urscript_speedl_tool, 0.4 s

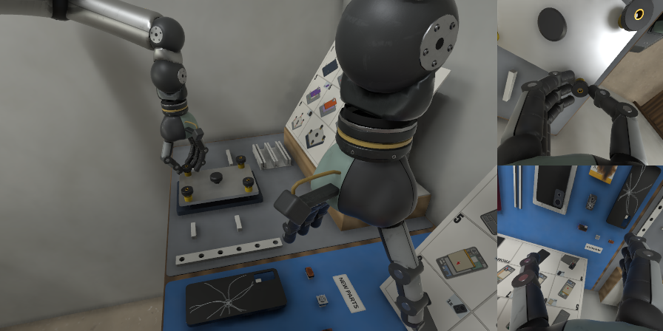R 99 271 225, 0 100 0, -57 0 82, 126, tips 0 -75 145, 23 74 147, 0 74 147, -23 74 147. L -182 398 657, 0 100 0, -78 0 -62, 23, tips 0 21 145, 23 -17 146, 0 -19 147, -23 -15 146. Base. Camera 464, -3 53 85, 100 5 0

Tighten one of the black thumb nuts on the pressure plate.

speedl(in_tool([0.000, 0.000, 0.000, 0.00, 0.00, 0.00]), a=5) # right
rq_move(0) # right
set_thumb([0.000, 0.000, 0.000]) # right
set_index([0.000, 0.000, 0.000]) # right
set_middle([0.000, 0.000, 0.000]) # right
set_ring([0.000, 0.000, 0.000]) # right
speedl(in_tool([0.002, -0.001, 0.000, -0.01, 0.01, 2.22]), a=5) # left
rq_move(240) # left
set_thumb([0.000, 0.000, -0.003]) # left
set_index([0.000, 0.004, -0.003]) # left
set_middle([0.000, 0.006, -0.003]) # left
set_ring([0.000, 0.003, 0.000]) # left
set_base([0.000, 0.000, 0.000])
